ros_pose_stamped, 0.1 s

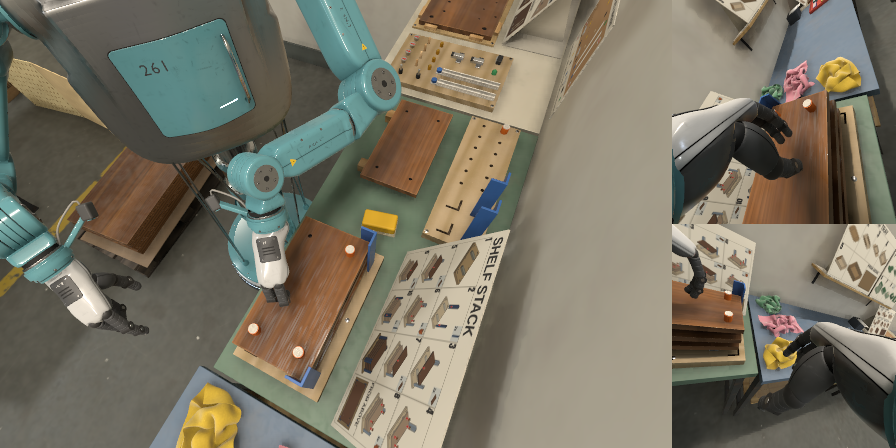R 437 -230 221, 2 25 -97, 100 5 3, 50, tips 15 2 124, 15 91 126, 6 43 74. L 480 17 189, 1 0 -100, -98 21 -1, 36, tips 15 -21 124, 24 -72 125, 6 -72 125. Base. Camera 715 79 808, -44 12 -89, 38 92 -6
right_pose: {position: {x: 0.4366, y: -0.2305, z: 0.2208}, orientation: {x: -0.683, y: -0.719, z: -0.098, w: 0.079}}
right_gripper: {position: 0.0496}
right_thumb: {thumb_x: 0.0154, thumb_y: 0.0025, thumb_z: 0.1244}
right_index: {index_x: 0.0151, index_y: 0.0907, index_z: 0.1258}
right_middle: {middle_x: 0.0059, middle_y: 0.0434, middle_z: 0.0741}
left_pose: {position: {x: 0.4799, y: 0.0172, z: 0.1893}, orientation: {x: -0.630, y: 0.777, z: -0.004, w: 0.003}}
left_gripper: {position: 0.0359}
left_thumb: {thumb_x: 0.0147, thumb_y: -0.0211, thumb_z: 0.1245}
left_index: {index_x: 0.0243, index_y: -0.0722, index_z: 0.1250}
left_middle: {middle_x: 0.0061, middle_y: -0.0719, middle_z: 0.1251}
base: {forward: 0.0000, left: 0.0000, turn_left: 0.000}

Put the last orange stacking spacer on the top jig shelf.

right_pose: {position: {x: 0.4367, y: -0.2305, z: 0.2209}, orientation: {x: -0.684, y: -0.719, z: -0.097, w: 0.078}}
right_gripper: {position: 0.0491}
right_thumb: {thumb_x: 0.0157, thumb_y: 0.0025, thumb_z: 0.1244}
right_index: {index_x: 0.0159, index_y: 0.0906, index_z: 0.1251}
right_middle: {middle_x: 0.0059, middle_y: 0.0435, middle_z: 0.0742}
left_pose: {position: {x: 0.4497, y: 0.0608, z: 0.1872}, orientation: {x: -0.650, y: 0.760, z: -0.001, w: 0.000}}
left_thumb: {thumb_x: 0.0149, thumb_y: -0.0208, thumb_z: 0.1240}
left_index: {index_x: 0.0243, index_y: -0.0714, index_z: 0.1250}
left_middle: {middle_x: 0.0060, middle_y: -0.0712, middle_z: 0.1248}
